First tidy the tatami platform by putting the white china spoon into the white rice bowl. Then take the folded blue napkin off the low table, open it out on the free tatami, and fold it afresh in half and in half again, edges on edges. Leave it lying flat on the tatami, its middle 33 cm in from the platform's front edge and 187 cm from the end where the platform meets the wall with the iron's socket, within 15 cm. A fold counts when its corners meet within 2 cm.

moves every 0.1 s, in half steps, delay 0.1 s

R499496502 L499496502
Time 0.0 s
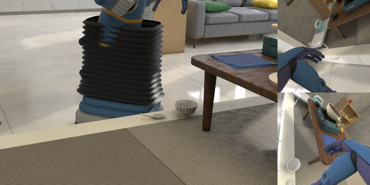C519 R535560725500600500594500467116t515473639i523611642m506611642r489611637e396514769 L636561862500600500406500533116t515527639i523389642m506389642r490388637e637531990

R499504502e508518488 L499506502e510538486
R501522502e510548482 L501526502e527596473
R504542501501500502500e512572481 L504550501501500502500e537646459
R504552499e513580485 L504560499e536664450
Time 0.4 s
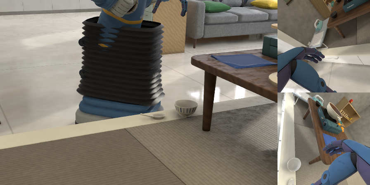C519 R535564725500600500594500467116t515473639i523611642m506611642r489611637e396518768 L637565862500600500406500533116t515527639i523389642m506389642r490388637e640539988

R502552501e509576490 L502556501e530658449
R497542503e506566495 L497542503e523632453
R494532505e507558498 L494532505e518614453
R494528505e507560498 L494528505e515600457
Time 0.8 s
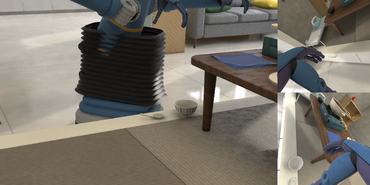C519 R536576724499600501594501467116t515473639i523611642m506611642r489612637e397533767 L637577862499600500406499533116t515527639i523389642m506389642r490388637e646571979

R495522503498500499500e507560498 L495520503e514568467
R495504503499500498500e505548497 L495498503499500498500e510524482
R494490505e504524495
L495486503
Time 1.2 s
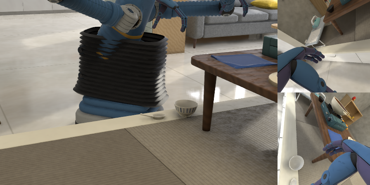C519 R535580724500600500594500467116t515473639i523611642m506611642r489612637e397545768 L637580862500600500405500533116t515527639i523389642m506389642r490388637e649585974

hold
R502502501
hold
L499500502
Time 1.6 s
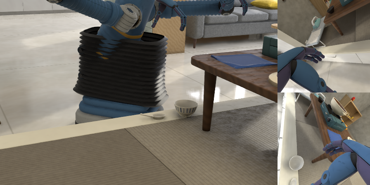C519 R535579725500600500594500467116t515473639i523611642m506611642r489612637e396545768 L636580862500600500406500533116t515527639i523389642m506389642r490388637e649584973

Rr500494501
Rr499466498
Ri501500500r500429469
Rr502432441
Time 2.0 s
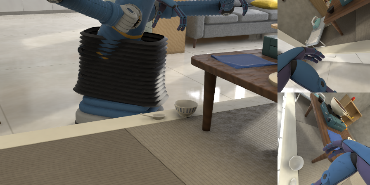C519 R535579725500600500594500467116t515473639i523611642m506611642r489585637e396545768 L636580862500600500406500533116t515527639i523389642m506389642r490388637e649584973

Rr500464443
Rr501491471
Rr501499492
Rr501500495
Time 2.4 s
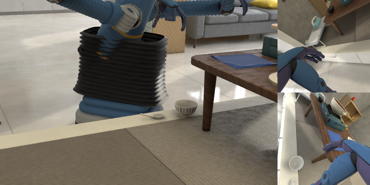C519 R535579725500600500594500467116t515473639i524611642m506611642r490531576e397545768 L636580862500600500406500533116t515527639i523389642m506389642r490388637e649584973

R496502501500502500500t500503501i500497500m500497500
R492516498498506501500t500506502i500494500m500494500
R487536494497512503500t500508502i500491500m500491500r500500499
R481566486496522505500t500510502i500490500m500490500
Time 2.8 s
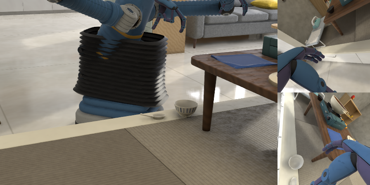C519 R534582724499600499593500464114t515477640i524606642m506606642r491531571e396545769 L636580862500600500406500533116t515527639i523389642m506389642r490388637e649584973

R477590480494532507500t500510503i500490500m500490500 L499496502
R473600479491534508500t500509503i500490500m500490500
R473600479491534508500t500511500i500490500m500489500
R473600477492534506500t500511499i500490500m500489500
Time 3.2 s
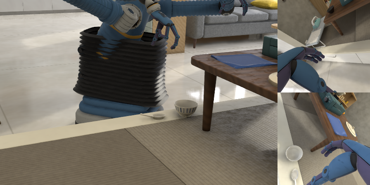C519 R529602719494600496583503445087t515490644i524592642m506593642r491531571e395537774 L636580862500600500406500533116t515527639i523389642m506389642r490388637e649584973

R473600477492534506500t500508498i500490500m500489500e530480484
R471600477492534506500i500489500m500490500e533494472
R473600477493534508500i500489500m500490500e536508463
R473600477493534508500t500505499i500489500m500490500e539520455
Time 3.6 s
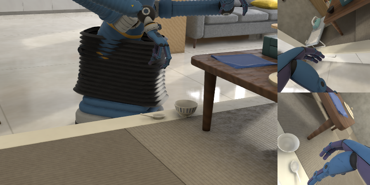C519 R523624714488599494567503426065t515498643i524578642m506579642r491531571e400531773 L636580862500600500406500533116t515527639i523389642m506389642r490388637e649584973

R475600478491534508500t500505501i500490500m500489500e539532447
R474598475491534508500t500507501i500490500m500489500e538540445
R473600477491534508500t500510501i500495500m500495500e541550441
R473604477493534508500t500511501i500496500m500496500e546558439
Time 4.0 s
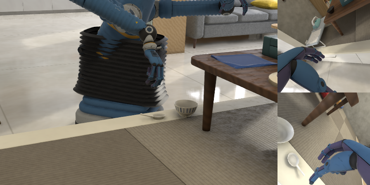C519 R517645708481598493546503411044t515506644i524565642m506565642r491531571e407536764 L636579862500600500406500533116t515527639i523389642m506389642r490388637e649584973

R477590479493530508500t500511501
R484562485494522507500t500502500
R490534491495514503500t500511501i499493498m500493498r500501498
R495510496498506501500t499501500i500499500m501500500r500501500
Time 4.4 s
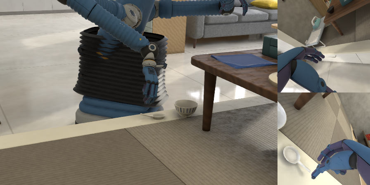C519 R512663704475597494528501404031t515516645i524562642m506562642r491531571e414545755 L636580862500600500406500533116t515527639i523389642m506389642r490388637e649584973

R498500501t500504499i500501500m500501500r500500501
Rt500500499r500499501
hold
hold
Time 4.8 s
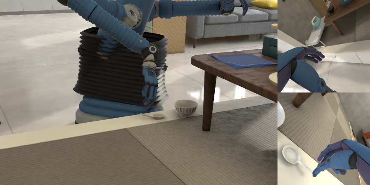C519 R512664704475597494527501404025t515522644i524562642m506562642r491531571e415546754 L636580862500600500405500533116t515527639i523389642m506389642r490388637e649584974

hold
R499494502
R498492501
R498492501
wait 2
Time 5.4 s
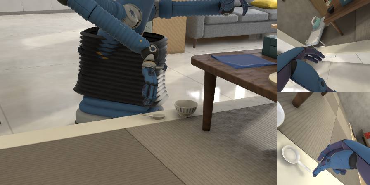C519 R512663704475597494527501404025t515522644i524562642m506562642r491531571e415546754 L636580862500600500406500533116t515527639i523389642m506389642r490388637e649584973

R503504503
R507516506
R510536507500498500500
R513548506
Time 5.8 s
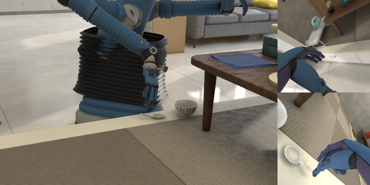C519 R513666705475597494527501404025t515522644i524562642m506562642r491531571e416547753 L636580862500600500406500533116t515527639i523389642m506389642r490388637e649584973

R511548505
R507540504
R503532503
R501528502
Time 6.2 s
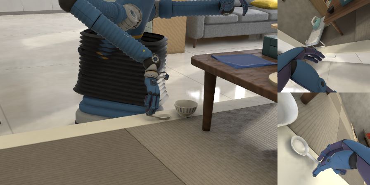C519 R515677705475597494527501404025t515522644i524562642m506562642r491531571e419553748 L636580862500600500406500533116t515527639i523389642m506389642r490388637e649584973

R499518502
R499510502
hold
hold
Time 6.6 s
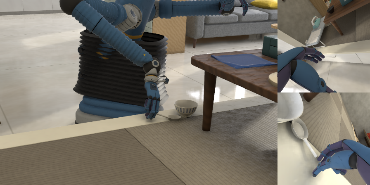C519 R515681705475597494527501404025t515522644i524562642m506562642r491531571e421556747 L636580862500600500406500533116t515527639i523389642m506389642r490388637e649584974

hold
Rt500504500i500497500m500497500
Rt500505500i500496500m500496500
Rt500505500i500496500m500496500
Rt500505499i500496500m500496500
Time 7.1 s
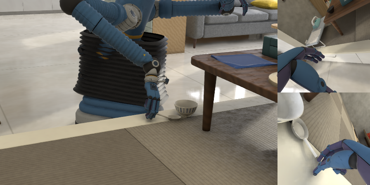C519 R515681705475597494527501404018t515526644i524558642m506558642r491531571e421556746 L636580862500600500406500533116t515527639i523389642m506389642r490388637e649584974

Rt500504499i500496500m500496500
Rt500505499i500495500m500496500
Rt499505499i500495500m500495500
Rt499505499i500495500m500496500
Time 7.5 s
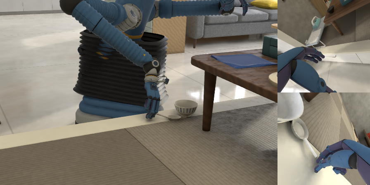C519 R515681705475597494527501404005t516533644i524553642m506553642r491531571e421556746 L636580862500600500406500533116t515527639i523389642m506389642r490388637e649584974

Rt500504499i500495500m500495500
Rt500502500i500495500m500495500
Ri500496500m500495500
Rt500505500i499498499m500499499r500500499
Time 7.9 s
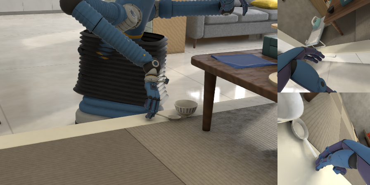C519 R515681705475597494527501404000t515537643i524548643m506548642r491531571e421556747 L636580862500600500406500533116t515527639i523389642m506389642r490388637e649584974

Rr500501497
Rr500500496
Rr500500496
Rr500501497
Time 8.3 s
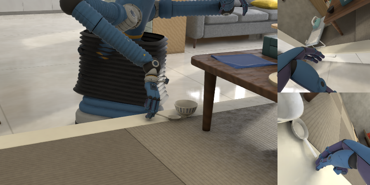C519 R515681705475597494527501404000t515539643i524548642m506548642r491531567e421556747 L636580862500600500406500533116t515527639i523389642m506389642r490388637e649584974

R499488502t500499500i500502500m500502500r500501500
R499480502t500489501i501508500m500509500r500500503
R502464501t500483501i501512500m500512500r500499505
R506454502500502500500t500485501i500511500m500510500
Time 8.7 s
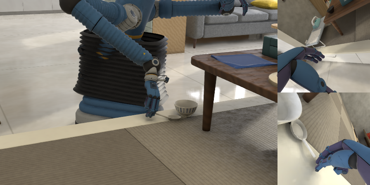C519 R515679706475597494527501404006t515532644i524553642m506554642r491532568e421555747 L636580862500600500406500533116t515527639i523389642m506389642r490388637e649584973

R518456501500510500500e502516494
R531466501500518500500
R543484503500522500500
R549496502500524500500
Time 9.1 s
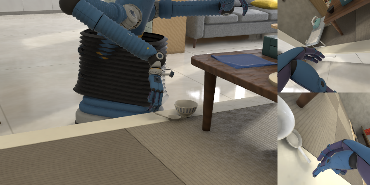C519 R520671706475597496519501402026t514521645i524562642m506562642r491531570e420556747 L636580862500600500406500533116t515527639i523389642m506389642r490388637e649585973

R551502503499526502500 L499496504
R547502504499524502500
R537500503498518499500
R523498501498512499500 L498496501
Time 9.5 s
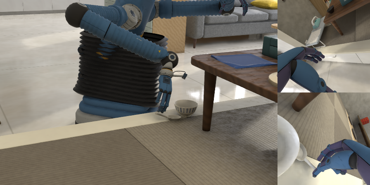C519 R530672706474597501501501400026t515521645i524562642m506562642r491531570e428569740 L637580862500600500406500533116t515527639i523389642m506389642r490388637e649585974

R510496503
R501496502500502500500
hold
R500496500
hold
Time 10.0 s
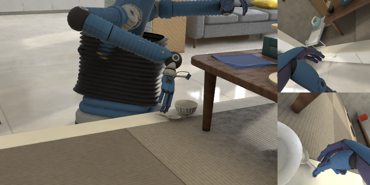C519 R532673707474597501497501400026t515521645i524562642m506562642r491531570e431573738 L636580862500600500405500533116t515527639i523389642m506389642r490388637e649584973

L499496502
hold
R499500502
R499504502
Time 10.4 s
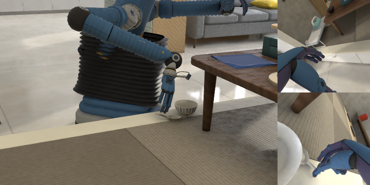C519 R532673706474597501497501400026t515521645i524562642m506562642r491531570e431573738 L636580862500600500406500533116t515527639i523389642m506389642r490388637e649584973

R499514502
R499522502
R499526502
R500524500
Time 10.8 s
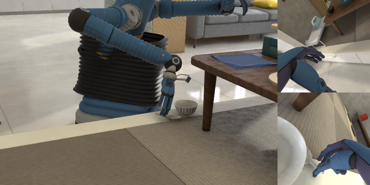C519 R532677706474597501497501400026t515521645i524562642m506562642r491531570e432575738 L636580862500600500406500533116t515527639i523389642m506389642r490388637e649584973

R500516500
R498508501
R498502501
hold
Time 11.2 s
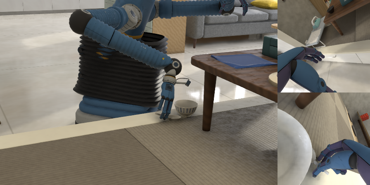C519 R532681706474597501497501400026t515521645i524562642m506562642r491531570e433577737 L636580862500600500406500533116t515527639i523389642m506389642r490388637e649584973

R499496502
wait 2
Rt500503500i500496500m500497500
Rt500504500i500494500m500495500
Ri500494500
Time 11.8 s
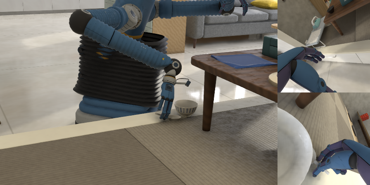C519 R532681706474597501497501400023t515522645i524560642m506560642r491531570e433577737 L636580862500600500406500533116t515527639i523389642m506389642r490388637e649584973

Rt500504500i500494500m500495500
Rt500503499i500494500m500495500
Rt500503499i500494499m500495500
Rt500504499i500494499m500495500
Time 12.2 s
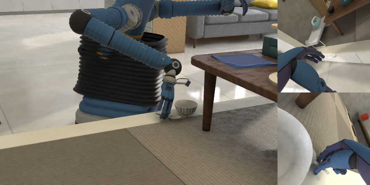C519 R532681706474597501497501400011t515527644i524552643m506553642r491531570e433577737 L636580862500600500406500533116t515527639i523389642m506389642r490388637e649584973

Rt500499500i499499500m500495500
Rt500504500i499498499m500499499
Rt501512500i498494497m500496497r500501497
Rt501522499i498491496m500494496r500500496
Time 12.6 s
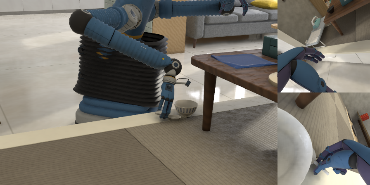C519 R532681706474597501497501400008t515528644i524551642m506551642r491531570e433577737 L636580862500600500406500533116t515527639i523389642m506389642r490388637e649584973

Rt502522498i497490495m500492495r500500496
Ri497489495m499491495r500501496
Rm499490495r500501496
Rt502518498r500501497
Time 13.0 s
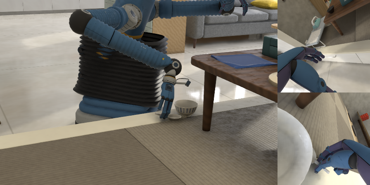C519 R532681706474597501497501400005t514532644i524551642m506552642r491533564e433577737 L636580862500600500406500533116t515527639i523389642m506389642r490388637e649584973

Rr500501497
hold
Rr500501497
R498492501
R493486502r500501498
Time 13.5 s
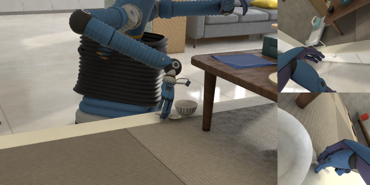C519 R532681706474597501497501400005t514531644i524551642m506551642r491534560e433577737 L636580862500600500406500533116t515527639i523389642m506389642r490388637e649584973

R485476502
R480464502
R480444502499496504500
R485426502498492508500
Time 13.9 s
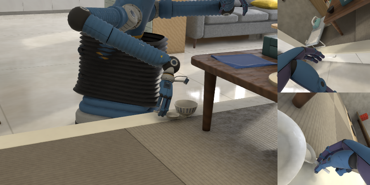C519 R530677707474597501497501400005t514531644i524551642m506551642r491535558e431573738 L636580862500600500406500533116t515527639i523389642m506389642r490388637e649584973

R494410505498490512500e489486507
R505404506498486514500e495498503
R522422511496482520500
R535446515495478524500
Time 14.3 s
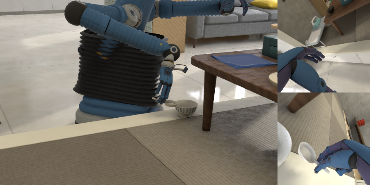C519 R528660707467594497505499400005t514531644i524551642m506551642r491535558e427567741 L637580862500600500406500533116t515527639i523389642m506389642r490388637e649584974

R546472520494476525500 L499500502
R550484521494476525500
R552492522494476525500
R554498523495476524500
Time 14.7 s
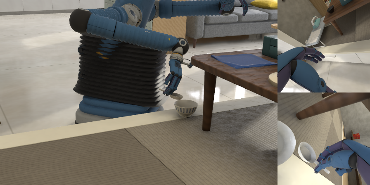C519 R536653710452587487522498402005t514531644i524551642m506551642r491535558e435577736 L637580862500600500406500533116t515527639i523389642m506389642r490388637e649584974

R554500523495476524500
R550500521495476524500
R538498518494482519500 L498496501
R523498513497488511500 L498496501
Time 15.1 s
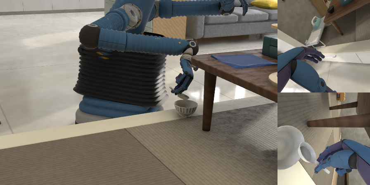C519 R547653713441577475539500408005t514531644i524551642m506551642r491535558e446595732 L637580862500600500406500533116t515527639i523389642m506389642r490388637e649584974

R510496507498494506500
hold
hold
hold
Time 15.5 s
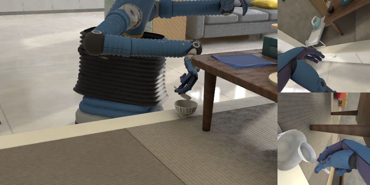C519 R550653715438573471544501410005t514531644i524551642m506551642r491535558e450600731 L636580862500600500406500533116t515527639i523389642m506389642r490388637e649584974

hold
R499502502
R501508502
R503520503
R505528504
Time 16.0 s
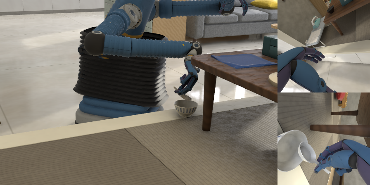C519 R550654715438573471544501410005t514531644i524551642m506551642r491535558e451601731 L636580862500600500406500533116t515527639i523389642m506389642r490388637e649584973

R507534504
R507534504
R507534506i498490496r500501499
R505532506
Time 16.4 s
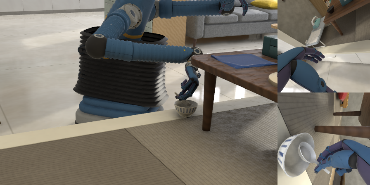C519 R552662715438573471544501410005t514531644i524551642m506551642r491535558e452605731 L636580862500600500406500533116t515527639i523389642m506389642r490388637e649584973

R505524506
R503512503
R501504502
hold
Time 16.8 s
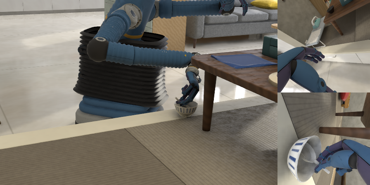C519 R553667716438573471544501410004t514532644i524551643m506552642r491536557e454608731 L636580862500600500406500533116t515527639i523389642m506389642r490388637e649584973

hold
hold
Rt501509500i499494498m500495498
Rt500499500i500499500m500499500
Ri500501500m500501500
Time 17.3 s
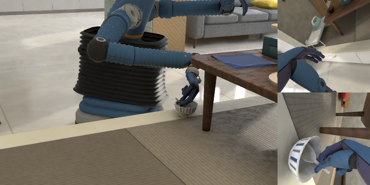C519 R553668716438573471544501410005t515532644i524552643m507552642r491536557e454608731 L636580862500600500406500533116t515527639i523389642m506389642r490388637e649584973

hold
Rt500501500i500501499m500501499
Rt500499500i500501499m500501499
Rt500495500i499505499m500505499r500500501
